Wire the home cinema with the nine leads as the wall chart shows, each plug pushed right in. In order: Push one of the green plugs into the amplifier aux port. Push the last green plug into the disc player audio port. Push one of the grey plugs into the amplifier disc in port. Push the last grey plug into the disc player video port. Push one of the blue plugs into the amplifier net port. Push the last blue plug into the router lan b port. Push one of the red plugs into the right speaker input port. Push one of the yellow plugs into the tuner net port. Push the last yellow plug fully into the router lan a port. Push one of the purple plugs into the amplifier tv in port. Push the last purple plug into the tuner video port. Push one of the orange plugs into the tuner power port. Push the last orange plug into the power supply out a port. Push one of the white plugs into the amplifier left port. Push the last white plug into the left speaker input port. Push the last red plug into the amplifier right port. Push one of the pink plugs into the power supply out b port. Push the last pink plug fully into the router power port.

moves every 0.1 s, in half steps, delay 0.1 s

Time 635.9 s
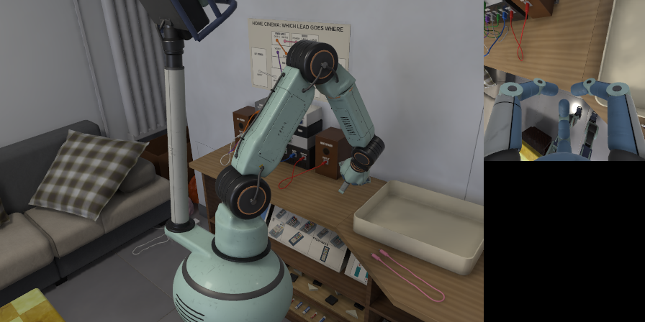C527 R581687560493581558537557426022t500481633i517510632m483509632e540564508

R534528384475484492500
R533530388476484495500
R532536390478484495500
R530548400478488500500
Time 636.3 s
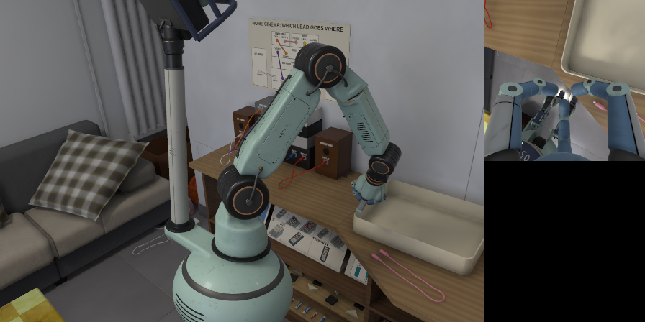C527 R588694532491590542549540423022t500481633i517510632m483509632e546566500

R529560408481490503500
R525568428487494505500
R519570449491498507500
R514566465493500508500
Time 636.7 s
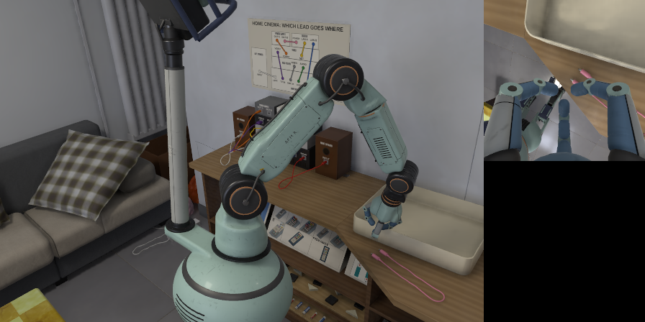C527 R594707514486594532553534422022t500481633i517510632m483509632e558576496

R510558476495502507500
R506546485498502506500
R504532491498502504500
R502516496
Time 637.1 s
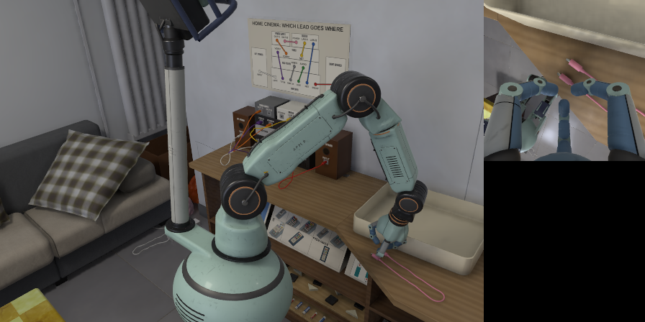C527 R596719510482594529550535421022t500481633i517510632m483509632e566584494

hold
R498502499
hold
R500500500t500487505
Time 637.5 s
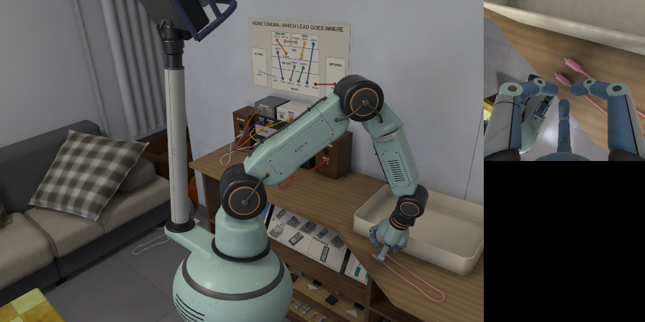C527 R596720509482594529550534421022t500481633i517510632m483509632e566585494

Rt500475509
Rt500476508
Rt500482504
hold
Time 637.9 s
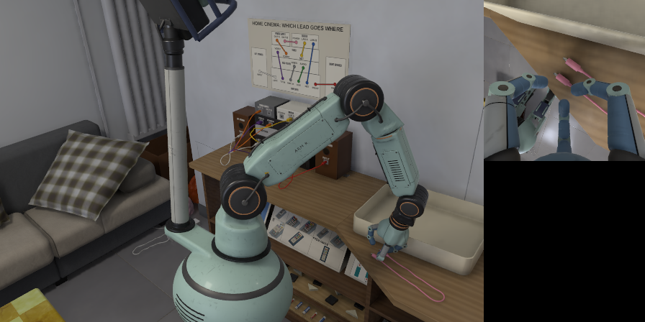C527 R596720509482594529550534420038t500457641i517510632m483509632e566585494

hold
Rt500499500
Rt500501499
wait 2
R496512505t500501499
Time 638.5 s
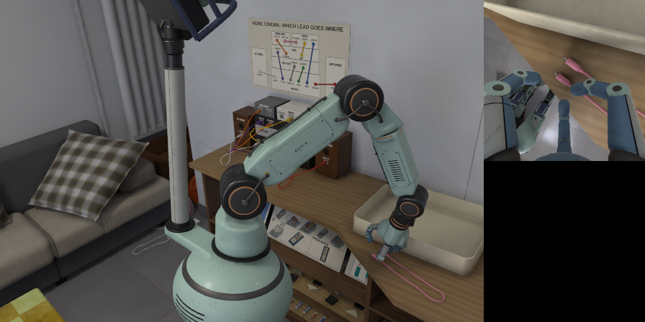C527 R596720509482594529550534420041t500452641i517510632m483509632e566585494

R491526507500502500500
R493532506
R497532503
R497526501
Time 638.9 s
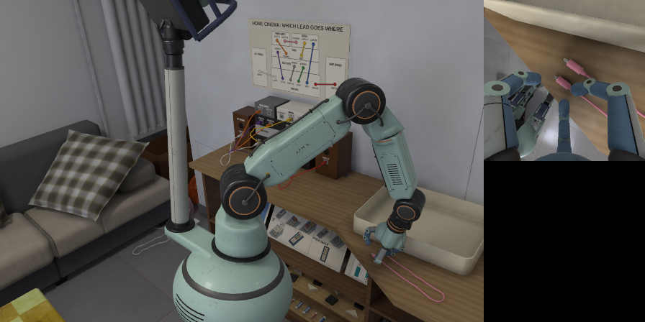C527 R594725510482594529549534420040t500453640i517510632m483509632e569589495

R499518502
hold
R500502500
hold
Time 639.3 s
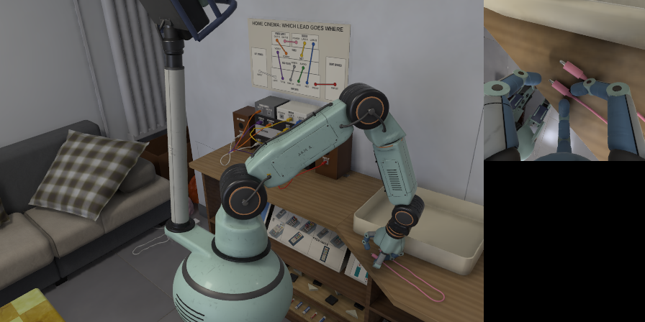C527 R594729511482594529549534420040t500453640i517510632m483509632e570591496

hold
hold
Ri493496502m507496502
hold
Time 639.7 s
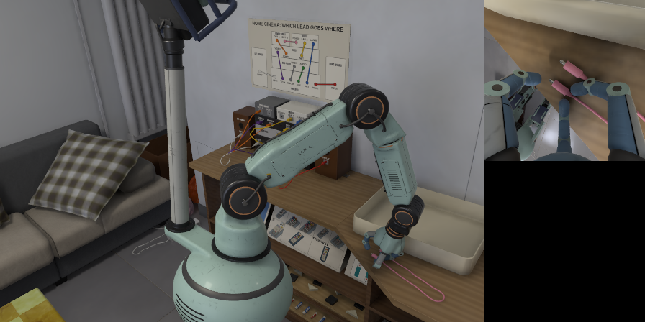C527 R594729511482594529549534420040t500453640i517510632m483509632e570590496

Ri493496502m507496502
Ri491495498m509495498
Ri491494496m510495496
Ri490494495m510495495
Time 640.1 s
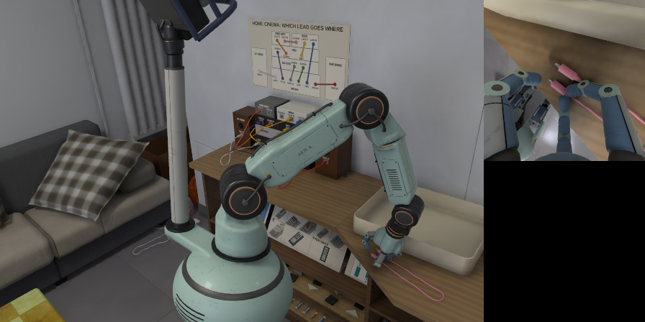C527 R594729511482594529549534420029t500453640i509505635m491504635e570590495

Ri489496495m511496495
Rt500499501m511498495
Rm511499494
Rt500499501i489499494
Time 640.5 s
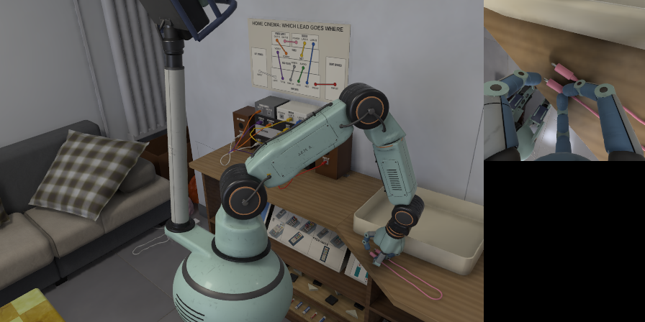C527 R594729511482594529549534420026t500453640i508501636m492501636e570590496

Rt500499501
hold
R500498500
R500488500
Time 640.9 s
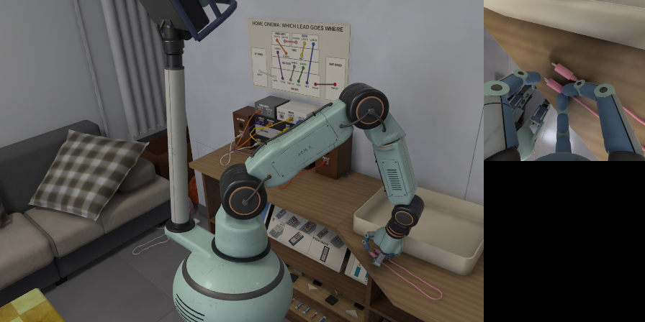C527 R594729511482594529549534420027t500451642i508501636m492501636e570590496

R500474500
R500460500
R499454502
R499460502
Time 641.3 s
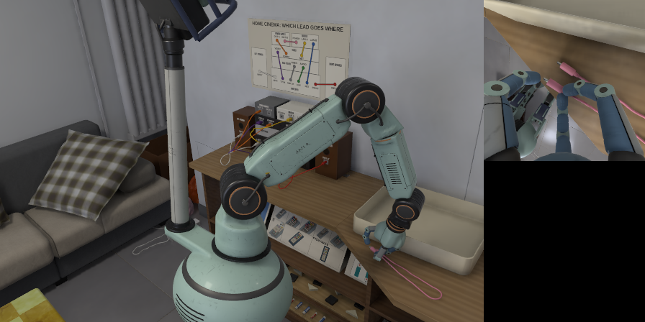C527 R594722511482594529549534420027t500451642i508501636m492501636e567586495

R500470500
R501484498
hold
R500500500
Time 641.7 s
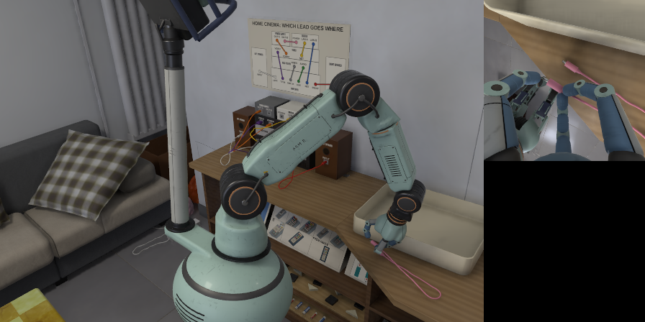C527 R594717511482594529549534420027t500451642i508501636m492501636e564582495

hold
Rt500506499
Rt500524498
Rt500519501
Rt500518500
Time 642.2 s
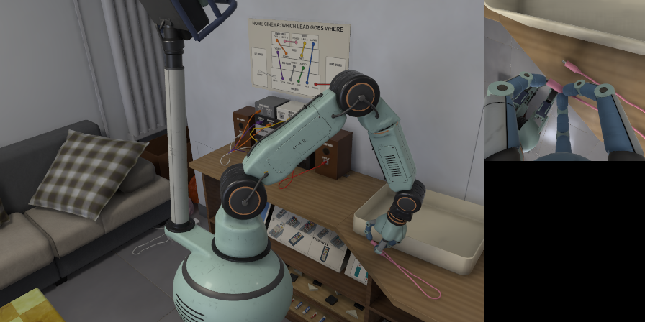C527 R594717511482594529549534420018t500465641i508502636m492501636e564582495

Rt500519497
Rt500523493
Rt500523492i489496492m511495492
Rt500523492i489493492m510493492
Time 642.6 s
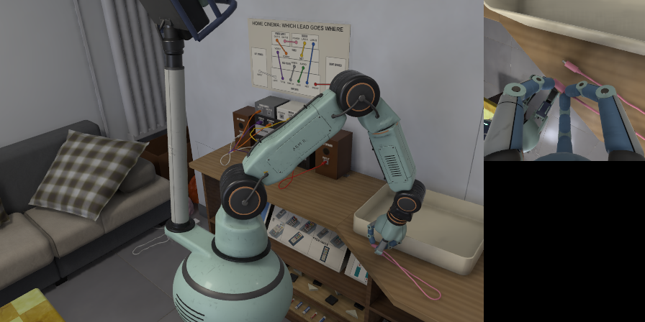C527 R594717511482594529549534420014t500475644i508506637m492506637e564582495

hold
hold
hold
hold
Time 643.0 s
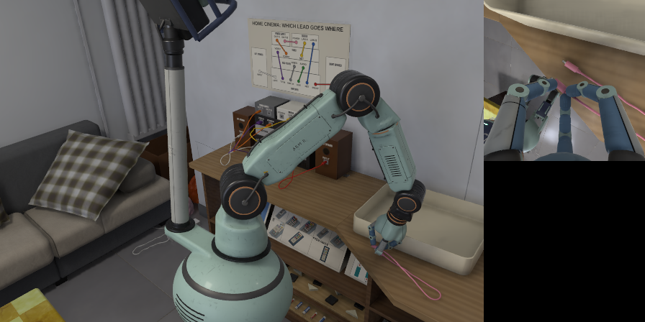C527 R594717511482594529549534420012t500479646i508507637m492506637e564582495

Rt500511500
Rt500510502
Rt500509502
Rt500512498i489496492m511496492
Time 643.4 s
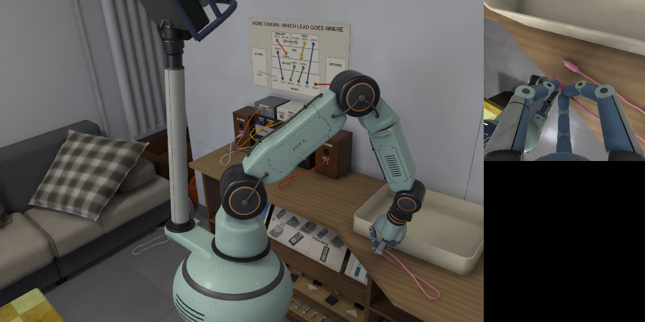C527 R594717511482594529549534420006t500484648i508503636m491503637e564582495

Rt500511496i489498493
Rt500509493
hold
hold
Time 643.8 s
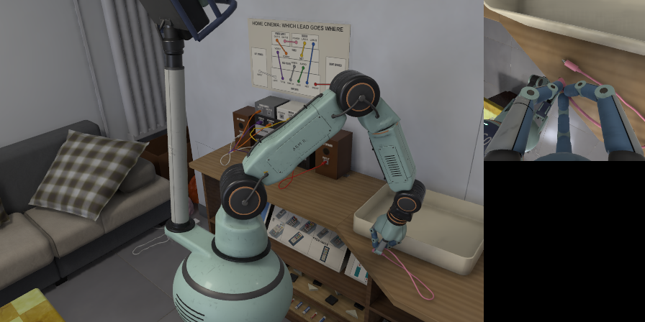C527 R594717511482594529549534420003t500489647i508504637m491503637e564582495

hold
hold
R502482501500502500500
R504462500502504501500
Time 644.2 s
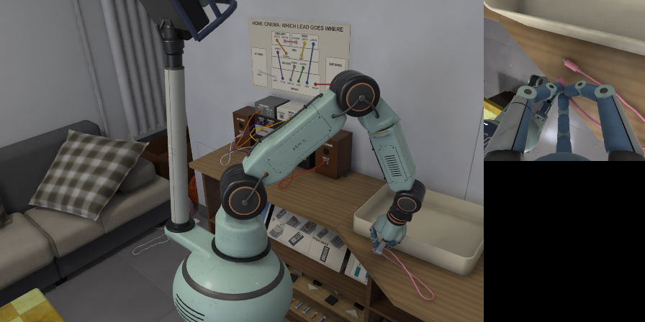C527 R594716511482594529549534420003t500489645i508504637m491503637e564582495

R504438500502504501500
R506422500503504503500
R508404501505506504500
R508394501505508504500
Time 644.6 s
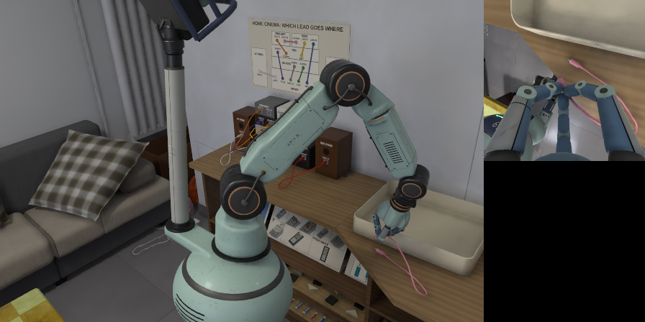C527 R595702511482593532546536419003t500489645i508504637m491503637e557574494

R507388505505510504500
R508388507509512504500
R508388512513512505500
R507388514514512508500
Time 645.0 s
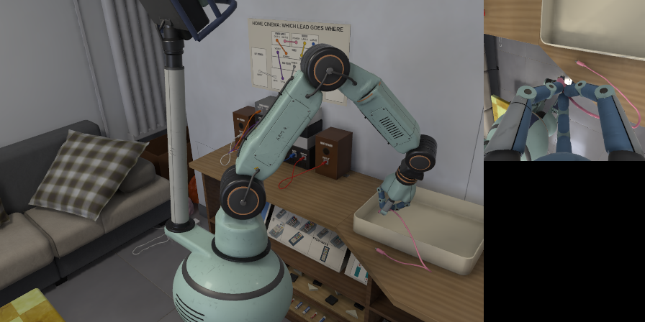C527 R597677512483591538538542418003t500489645i508504637m491503637e545563492

R508390516516512509500
R508388518519512508500
R509388521520512508500
R511390522520512508500
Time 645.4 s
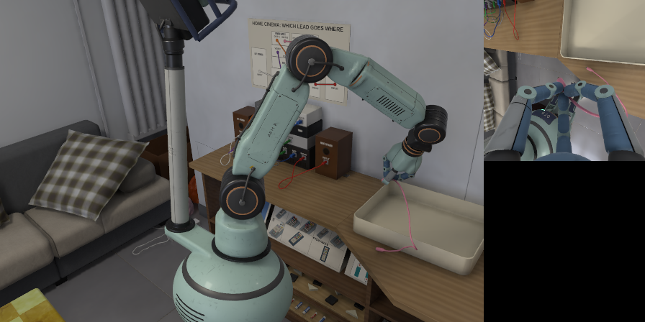C527 R599649517483584552527555421003t500489645i508504637m491503637e533556490

R512392522519514506500
R512392522519514506500
R512390522521514506500
R517392522521514506500
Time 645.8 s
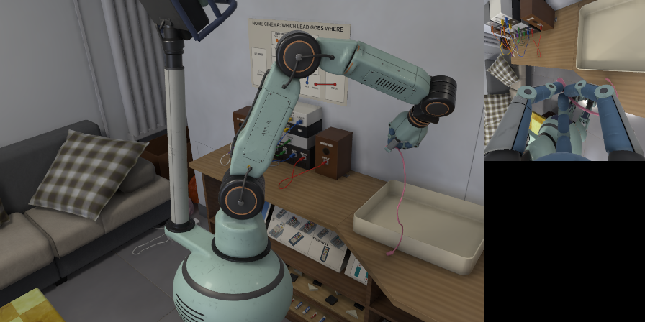C527 R601629521485576563518565426003t500489645i508504637m491503637e529554490

R518392520522512505500
R518390525522510505500
R515394532520508504500
R511402541520504504500
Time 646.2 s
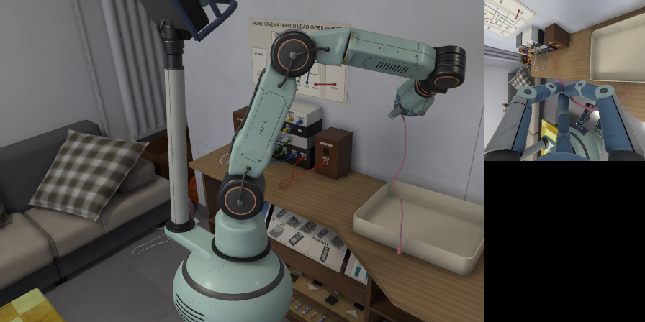C527 R605602527489565575509576436003t500489645i508504637m491503637e526553489

R500412558520496504500
R490428578518490503500
R479454595516488502500
R470474606516486504500
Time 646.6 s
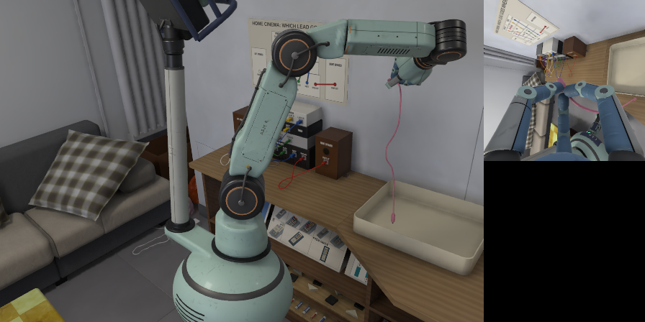C527 R603587541484556581510583445003t500489645i508504637m491503637e526553490

R460488604514482503500
R454494602512480503500
R445496598509478504500
R439500592509476504500
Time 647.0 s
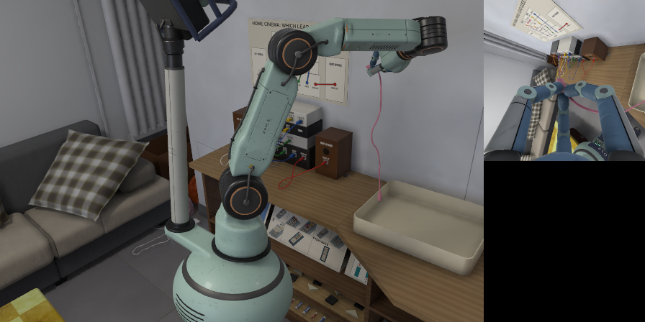C527 R594584563471549583515587454003t500489645i508504637m491503637e526553495

R434502588507474503500
R433502581505474504500
R436504571505474504500
R445504562506478502500
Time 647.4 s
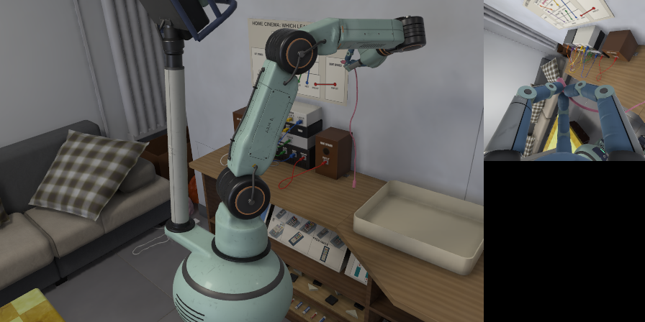C527 R579584581454544577521590461003t500489645i508504637m491503637e526554501

R454504550506482502500
R462502541504484502500
R472502532502488501500
R479502524502490501500
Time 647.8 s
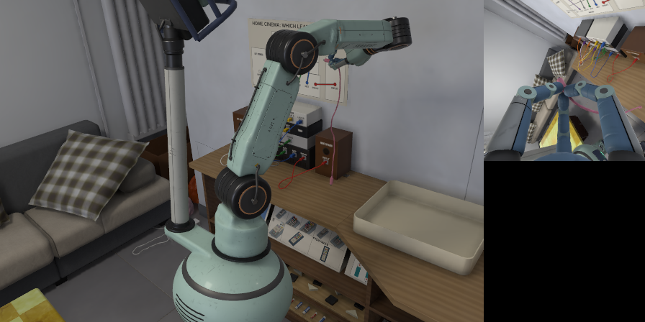C527 R569584592444542571525591467003t500489645i508504637m491503637e527556506

R488500513
R496500505
hold
hold
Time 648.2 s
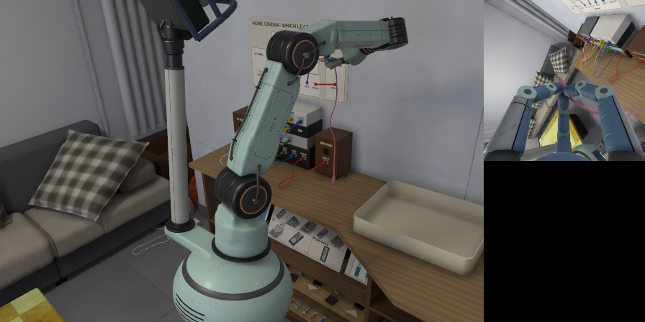C527 R566584594441541570526591468003t500489645i508504637m491503637e528557507

hold
hold
hold
hold
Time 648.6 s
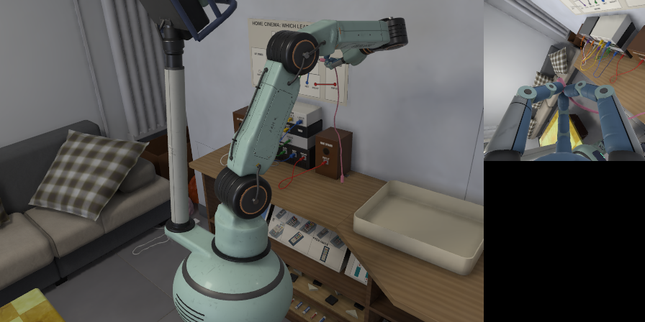C527 R567584594441541570526591468003t500489645i508504637m491503637e528557507

hold
hold
hold
hold
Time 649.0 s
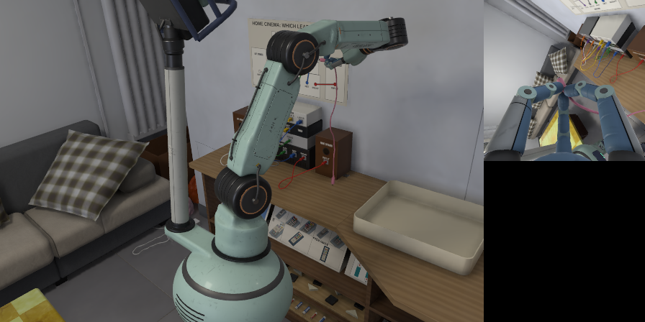C527 R567584594441541570526591468003t500489645i508504637m491503637e528557507

hold
hold
hold
B500501500
